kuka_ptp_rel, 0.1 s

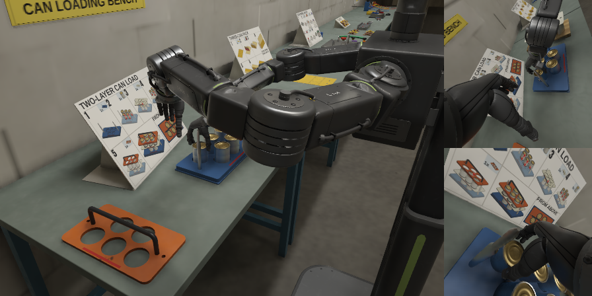R joints 81 -9 -99 64 47 -78 92, 567 135 79, 0 1 -100, 99 -17 0, 62, tips 12 2 105, 20 77 106, 5 77 106, -8 34 53, -18 33 49. L joints 107 76 -100 102 110 -62 -26, 502 325 241, 0 0 -100, -67 74 0, 81, tips 13 10 103, 18 -89 104, 3 -90 105, -11 -90 102, -24 -88 86. Torso joints 754. Base. Camera 28 911 587, 44 -76 -49, -87 -50 -1

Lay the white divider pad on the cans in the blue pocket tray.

R: PTP_REL {A1 1.63, A2 0.86, A3 1.05, A4 1.78, A5 0.70, A6 -1.30, A7 -1.35}
R: GRIP(62.2)
